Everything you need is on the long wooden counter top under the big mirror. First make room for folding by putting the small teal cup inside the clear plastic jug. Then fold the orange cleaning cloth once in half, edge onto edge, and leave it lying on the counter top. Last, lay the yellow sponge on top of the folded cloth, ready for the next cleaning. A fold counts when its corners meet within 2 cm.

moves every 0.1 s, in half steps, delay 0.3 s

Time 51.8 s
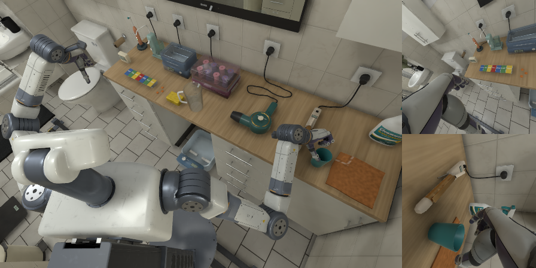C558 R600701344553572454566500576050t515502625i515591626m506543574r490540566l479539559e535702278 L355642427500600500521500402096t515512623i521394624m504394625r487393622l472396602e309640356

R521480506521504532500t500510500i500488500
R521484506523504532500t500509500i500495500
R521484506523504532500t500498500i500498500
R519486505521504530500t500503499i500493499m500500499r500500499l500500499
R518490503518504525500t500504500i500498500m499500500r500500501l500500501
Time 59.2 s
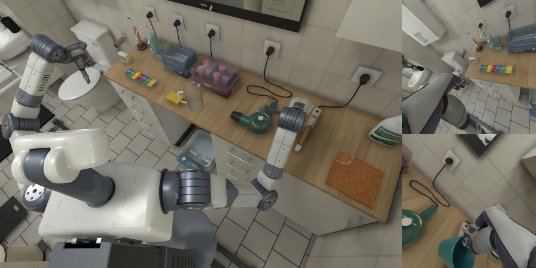C558 R573681375521596516547475585000t515537625i518550625m506545563r490543556l478542551e532706303 L356642427500600500521500402096t515512623i521394624m504394625r487393622l472396602e309639356

R412488566515484492500
R410488566513484494500
R410488566509484495500
R410486566505486497500
R408486566501486496500
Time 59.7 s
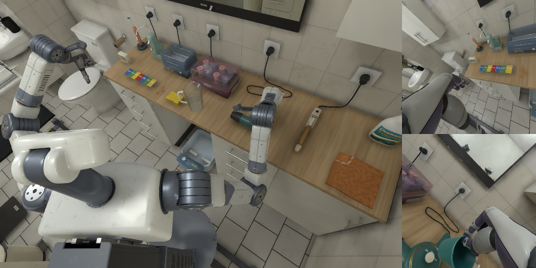C558 R548677394525589538530456585000t515537625i518550625m506545563r490543556l478542551e523711308 L356642427500600500521500402096t515512623i521394624m504394625r487393622l472396602e309639356

R408486566496488497500
R408484566492488499500
R406482563490490498500
R406482563486492500500
R404482565480492501500
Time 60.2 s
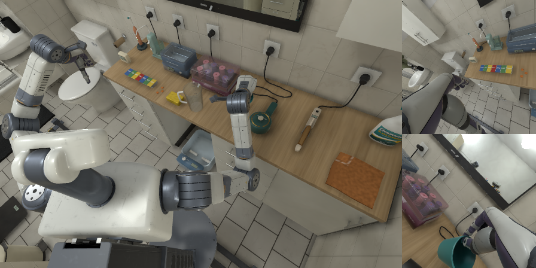C558 R524674411523588541518455587000t515537625i518550625m506545563r490543556l478542551e519709321 L356642427500600500521500402096t515512623i521394624m504394625r487393622l472396602e309639356

R404480563475494502500
R404480563473494502500
R405480561471494503500
R409480558471496503500
R421482549475496502500
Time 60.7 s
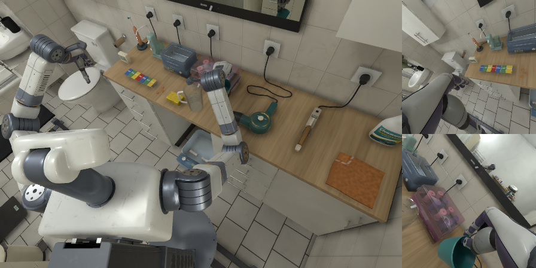C558 R500670427520594527512470595000t515537625i518550625m506545563r490543556l478542551e511699345 L356642427500600500521500402096t515512623i521394624m504394625r487393622l472396602e309639356

R436486540480498501500
R457490529486498502500
R473494518491498503500
R487496508
hold
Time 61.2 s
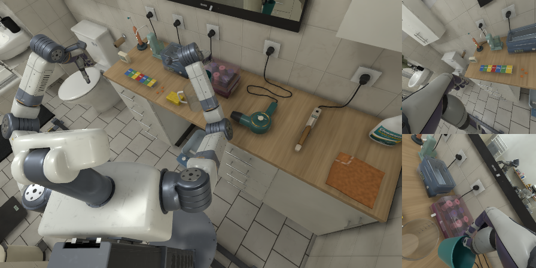C558 R480666439518598506509492599000t515537625i518551625m506545563r490543556l478542551e495683363 L355642427500600500521500402096t515512623i521394624m504394625r487393622l472396602e309639356

hold
R500500500
hold
R492502501
R475504502e500496502
R453508502502500498500e503490505
R437514503e501492504
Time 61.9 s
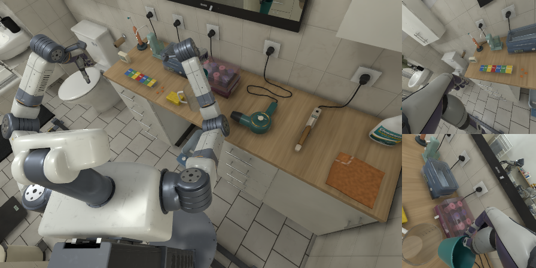C558 R477665440517598504509494599000t515537625i518551625m506545563r490543556l478542551e492680366 L356642427500600500521500402096t515512623i521394624m504394625r487393622l472396602e309639356

R437532502508500499500e493514495
R454556498512500500500e496544477
R476578496516500501500
R493584495518500499500
R499580494516500499500e509572449
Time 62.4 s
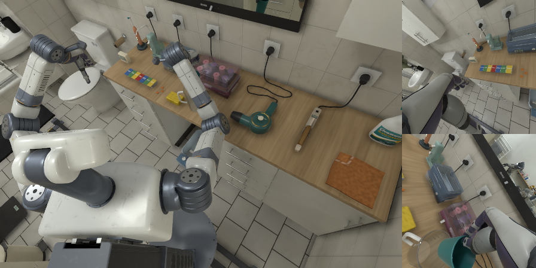C558 R466668441518598507509491599000t515537625i518551625m506545563r490543556l478542551e492680366 L355642427500600500521500402096t515512623i521394624m504394625r487393622l472396602e309640356

R499572494514500498500
R499564496512500500500
R499558496510500500500
R501552496508500499500
R500544498
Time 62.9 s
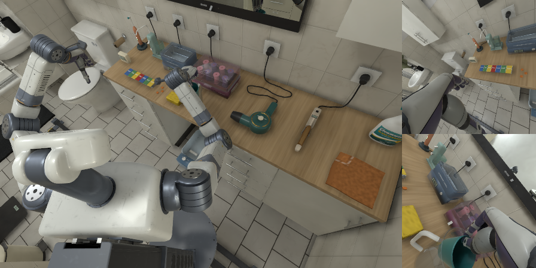C558 R463688440519596520509478597000t515537625i518551625m506545563r490543556l478542551e493696355 L356642427500600500521500402096t515512623i521394624m504394625r487393622l472396602e309640356

R500536500502500498500
R500530500
R500522498
R500510500
R500502500
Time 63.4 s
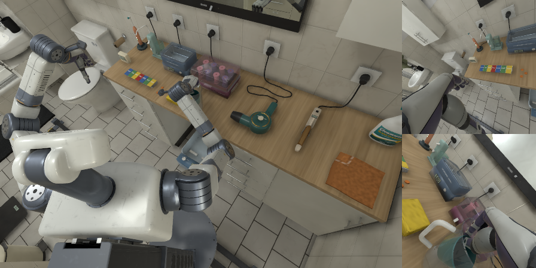C558 R463700440520595526509472596000t515538625i517551625m506545563r490543556l478542551e495704348 L356642427500600500521500402096t515512623i521394624m504394625r487393622l472396602e309640356

hold
hold
Rt502505498i500498499
R500496500t500499500i500501500
R500488500t500498500i500502501
R500476500t500497500i499505501
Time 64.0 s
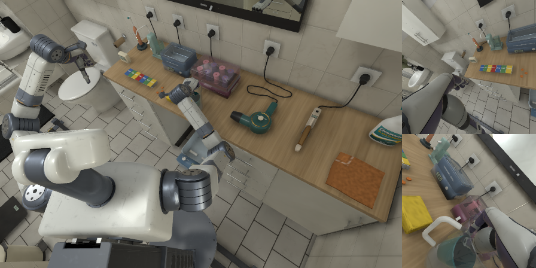C558 R463703440520594526509472596000t515538625i517551625m506545563r490543556l478542551e495705346 L355642427500600500521500402096t515512623i521394624m504394625r487393622l472396602e309640356

R500458500t500493500i498513501m500499503r500499502l500499501
R500440500t500493499i498512500m500499506r500496504l501497503
R500430500t500498500i499507499r500499505l500499504
R502424498t500503500i499502499m500498505r500499503l501499503
R509414493500502502500i500499500m500499504r500501505l500501504
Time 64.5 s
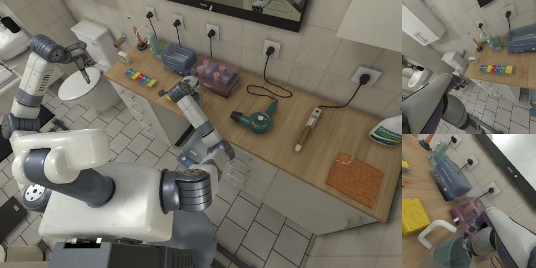C558 R463698440520594526509472595002t515533625i517555627m506545563r490543556l478542551e495703348 L356642427500600500521500402096t515512623i521394624m504394625r487393622l472396602e309640356

R523410484501504504500t500496500i499506500m500500505l501499504e509460530
R551432474500512512500t500492500i499508500m500500502l501499504
R581460467501520520500m500500502r500500502
R595490465499526528500m500500501l500500501
R597502466499528528500i500501500r500499501
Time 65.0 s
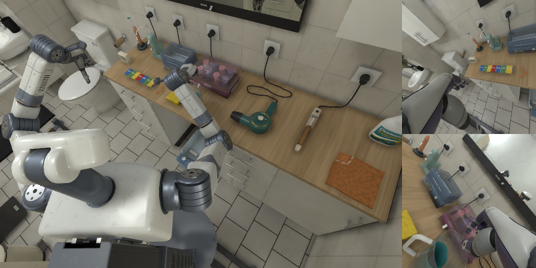C558 R465678438519595526510471595006t515531625i516562626m506543572r490541564l478540557e494695356 L355642427500600500521500402096t515512623i521394624m504394625r487393622l472396602e309640356

R597506466499528528500r500499501
R595506465499528528500
R595506463499528528500
R597508464499528528500
R602510458500528526500
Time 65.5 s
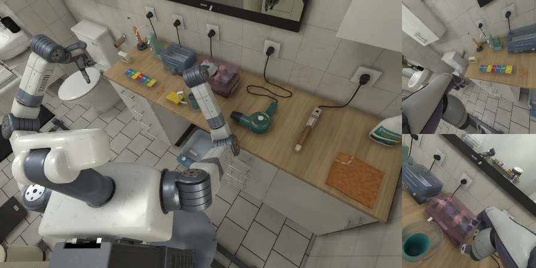C558 R487674430503597524536476590017t515524625i515569626m506543574r490540566l479539560e502697351 L356642427500600500521500402096t515512623i521394624m504394625r487393622l472396602e309640356

R605512455498528526500
R604512449496526522500
R603512444497522520500
R599514440495520515500
R596516437494518513500
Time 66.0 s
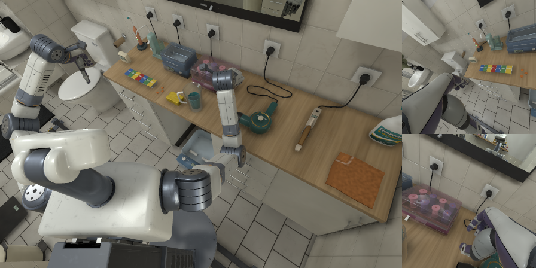C558 R511676420485595525561489579017t515524625i515569626m506543574r490540566l479539560e509702343 L356642427500600500521500402096t515512623i521394624m504394625r487393622l472396602e309640356

R592518434492514509500
R591520430493510507500
R585522427491506503500
R582522425490504500500
R576522422488502496500e539504438
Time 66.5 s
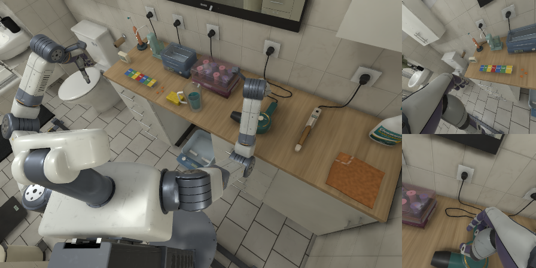C558 R533679406476594525573500568017t515524625i515569626m506543574r490540566l479539560e517704334 L356642427500600500521500402096t515512623i521394624m504394625r487393622l472396602e309640356

R575524417489498492500e553500412
R571526415489496490500e564492385
R569526414488494488500e562482373
R567524414488492488500e554474371
R567526414488492488500e541472377
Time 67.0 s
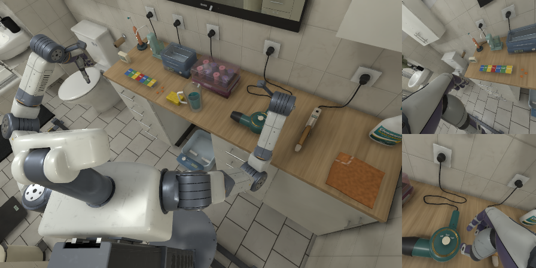C558 R556686385477596518576506565017t515524625i515569626m506543574r490540566l479539560e527705318 L355642427500600500521500402096t515512623i521394624m504394625r487393622l472396602e309640356

R565526414488492488500e519484402
R565526414488492486500
R567526414488492486500
R567528414486494487500
R567528414488494488500
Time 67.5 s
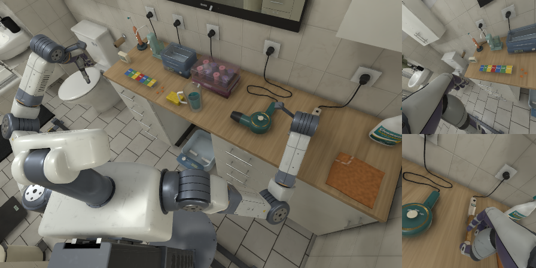C558 R574693362486599506572505569017t515524625i515569626m506543574r490540566l479539560e539700288 L356642427500600500521500402096t515512623i521394624m504394625r487393622l472396602e309640356

R568528412488492488500
R568528412488492486500
R568528412486492486500
R567528414486492487500
R567526414488494488500
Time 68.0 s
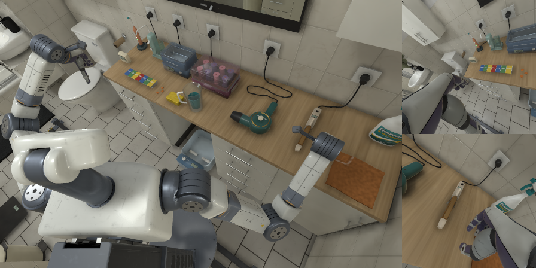C558 R592699340497600496568505574017t515524625i515569626m506543574r490540566l479539560e536701275 L356642427500600500521500402096t515512623i521394624m504394625r487393622l472396602e309640356

R565526416488494488500
R560526421488494488500
R552522432490494488500
R542518444491494490500
R529512460495496493500
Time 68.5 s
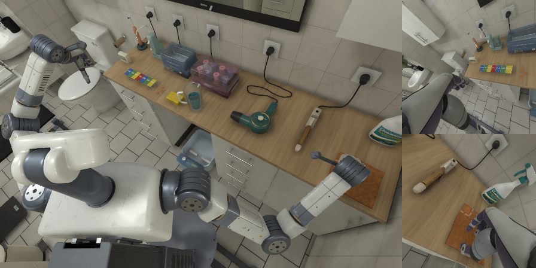C558 R609706318508599485563506577017t515524625i515569626m506543574r490540566l479539560e534699266 L356642427500600500521500402096t515512623i521394624m504394625r487393622l472396602e309640356

R518508475497498495500
hold
R503502496
hold
hold
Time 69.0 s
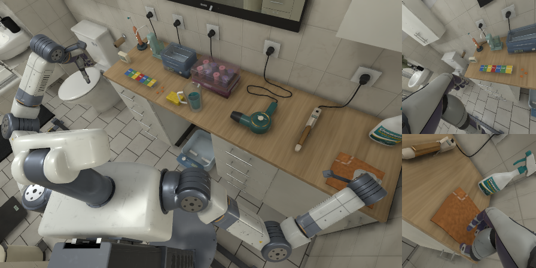C558 R619710305516597480560506579017t515524625i515569626m506543574r490540566l479539560e534697262 L356642427500600500521500402096t515512623i521394624m504394625r487393622l472396602e309639356

R502512500
R504526501
R504540501
R504544503
R504542501
R502534500
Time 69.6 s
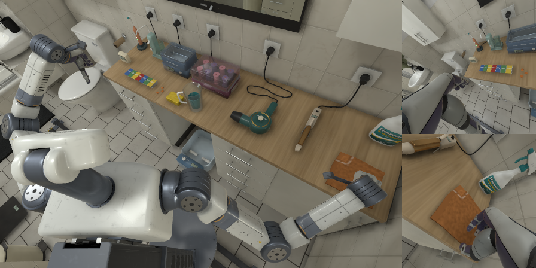C558 R620713304516597479561507579017t515524625i515569626m506543574r490540566l479539560e533698262 L355642427500600500521500402096t515512623i521394624m504394625r487393622l472396602e309639356

R502528500
R498524498
R492514488500498498500
R483506479503500496500
R477502470505500495500
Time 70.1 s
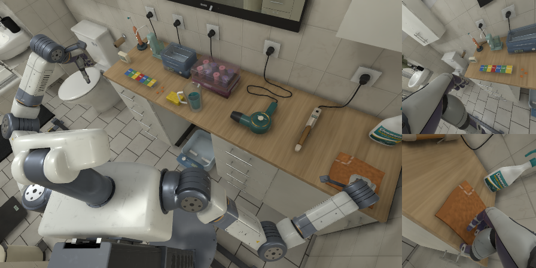C558 R621722305516597480561507579017t515524625i515569626m506543574r490540566l479539560e531700262 L356642427500600500521500402096t515512623i521394624m504394625r487393622l472396602e309639356

R475502467507500495500
R477502468507500497500
R480502472507500497500
R487504482514500490500
R492506488523500482500
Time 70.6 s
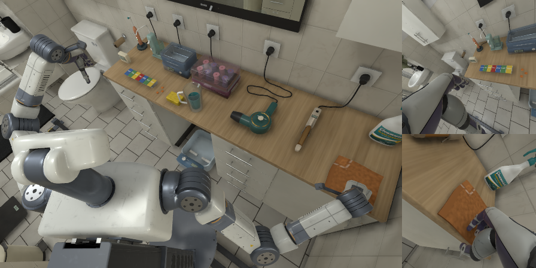C558 R617724299520596482560502580017t515524625i515569626m506543574r490540566l479539560e525704258 L355642427500600500521500402096t515512623i521394624m504394625r487393622l472396602e309639356

R493508493528500478500
R495508493530500479500
R495510495530500477500
R497510495530500477500
R497510495530500477500
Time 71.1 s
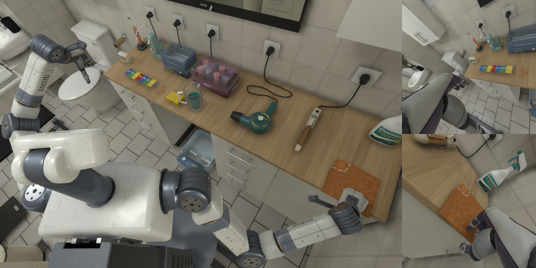C558 R614725295530595497560484579017t515524625i515569626m506543574r490540566l479539560e514710256 L355642427500600500521500402096t515512623i521394624m504394625r487393622l472396602e309639356

R497510495530500479500
R497510495528500478500
R497510495528500476500
R499510496530500477500
R498510498528500478500t500502500i500499500
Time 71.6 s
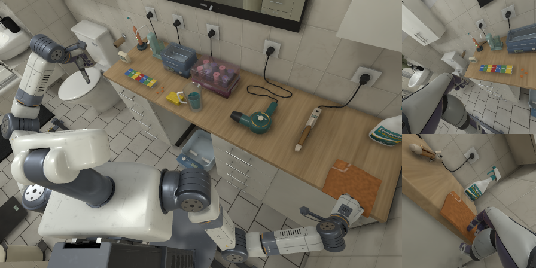C558 R614727295546587519554455571017t515524625i515569626m506543574r490540566l479539560e502717260 L355642427500600500521500402096t515512623i521394624m504394625r487393622l472396602e309639356

R500504500518500487500t501506499i501494499m500500499r500500499l500500499
R502498502t500506500i500495500m500500501r499500500l501500500
R503492505t500503499i500497499m500500501r500500499
R503492505t500507498i500494498m500500498r500500498l500500498
R503494505t500503500i500496500m499500500r500500501l500500501
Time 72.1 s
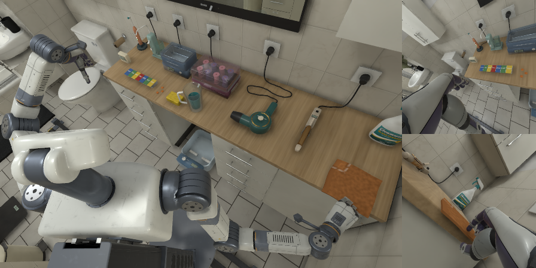C558 R614728295562569539543430557014t515526624i515568625m506543574r490540566l479539559e496722268 L356642427500600500521500402096t515512623i521394624m504394625r487393622l472396602e309639356

R503494505i500499501m500500501r500500501l500500501
R503494505t500500501i500500501
R503492505t499503500i500497500
R503492505i500496500
R504494503t500504500i500496500
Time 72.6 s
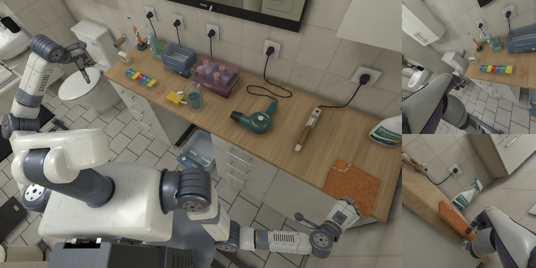C558 R614727296562568539543429556005t515533624i516561625m506543574r490540566l479539560e497722268 L356642427500600500521500402096t515512623i521394624m504394625r487393622l472396602e309639356

R502496502t500503500i500496500
Rt500503500i500496500
R502494502496500501500t500504500i500495500
R504488503491502507500i501495500
R505480505486502510500t500505500i501494499
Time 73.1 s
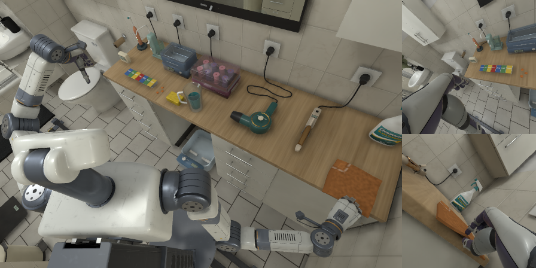C558 R615725297561568539543429556000t515537624i516557625m506543575r490540566l479539560e498721268 L356642427500600500521500402096t515512623i521394624m504394625r487393622l472396602e309639356

R505474509481500515500t500506499i501493498
R508468512477498518500t500508499i501493498
R512464514472498520500t501507498m500500499
R513466516472500522500t501511496i502488496m500500497r500500498l500500498
R515468521472500522500t502515494i503483494r500500497l501500497
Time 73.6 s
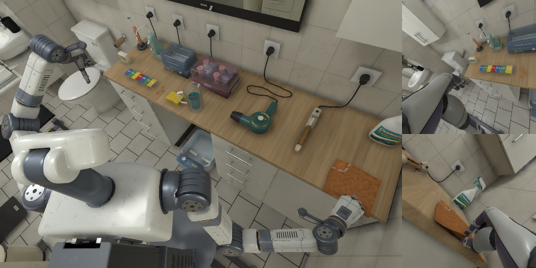C558 R616722298557575532547438562000t515537625i516555626m506543575r490540566l479539560e500719264 L355642427500600500521500402096t515512623i521394624m504394625r487393622l472396602e309639356

R516468523472500522500m500500497r500500497
R520468526470500523500m500500497r500500497l501501497
R522472528470500523500i502486495m500500497r500500497
R523474530472500522500m500500497r500500497l500500498
R522478528475500518500m500500497r500500497l500500498
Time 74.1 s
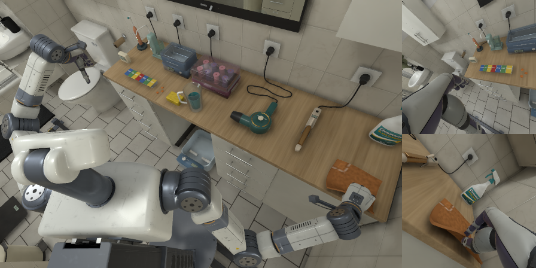C558 R619714302542590513556464575000t515536625i517553626m506543572r490540563l479539557e515710257 L355642427500600500521500402096t515512623i521394624m504394625r487393622l472396602e309639356

R518480525477500516500m500500497l500500498
R513484518482502513500m500500497r500501497l500501498
R510488514488500510500m500500497l500501498
R505494507493500505500m500501498
Rm500501498r500501499l500501499
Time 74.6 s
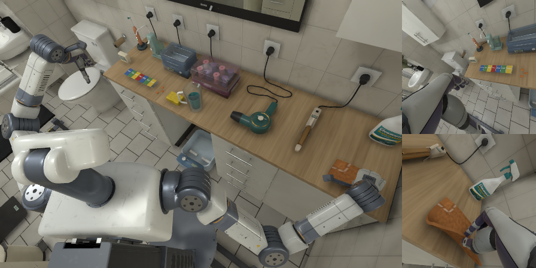C558 R623708308525596490560493580000t515535626i516552626m507544567r490540559l479540554e533697258 L356642427500600500521500402096t515512623i521394624m504394625r487393622l472396602e309639356

Rl500501499
Rm500501499r499501499
Rr499501499
R505502507498500502500
R511504516493500505500r500501499
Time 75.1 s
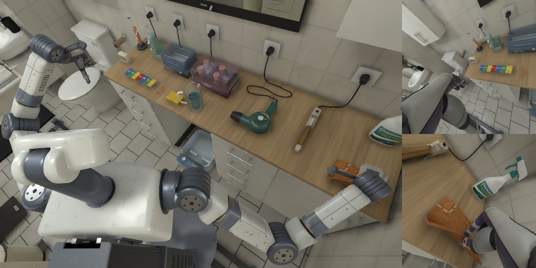C558 R624707309521597484560500580000t515535626i516552626m507545563r490542557l478542551e537693260 L355642427500600500521500402096t515512623i521394624m504394625r487393622l472396602e309639356

R521508530488500510500
R530512541484500513500
R534516548479500515500
R533518546479500515500
R531520542482500513500
R526524537486500510500
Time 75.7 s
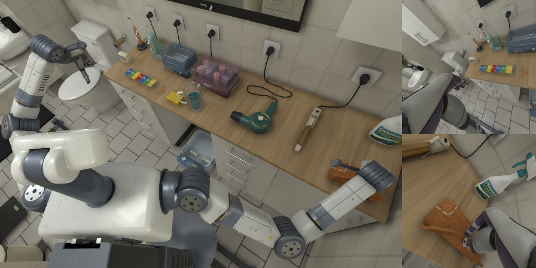C558 R628708314515596477560510579000t515535626i516552626m507545563r490543556l478542551e544687265 L355642427500600500521500402096t515512623i521394624m504394625r487393622l472396602e309639356

R523528532488500508500
R521530530491500507500
R520530528493500505500
R518526523495500505500
R514516514495500503500
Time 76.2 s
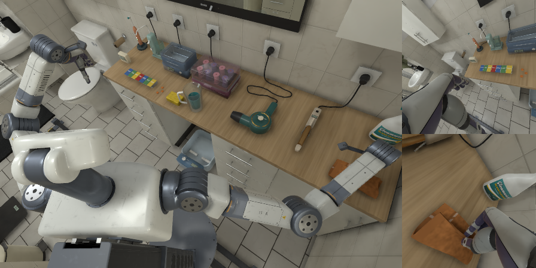C558 R635714324504593463558528576000t515535626i516552626m507545563r490543556l478542551e554675279 L355642427500600500521500402096t515512623i521394624m504394625r487393622l472396602e309639356

R507506505
hold
hold
hold
hold
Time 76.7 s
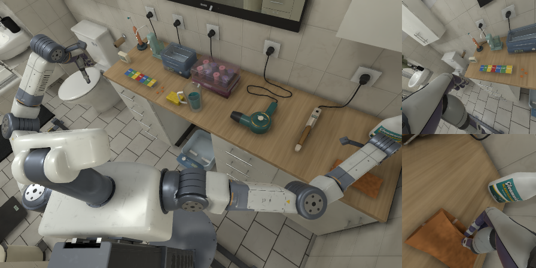C558 R639719329500591458557534575000t515535626i516552626m507545563r490543556l478542551e557668288 L356642427500600500521500402096t515512623i521394624m504394625r487393622l472396602e309639356

Rt500513496i501493497m500499503r500499502l500499501
Rt500503498i500503499m500498507r500499504l501498505
Rt500497499i499509500m500499507r500498508
Rt500495499i499509499m500500505r500499505l501499507
Rt500494500i499508500
Rt500497500i500504500m500500502r500500502
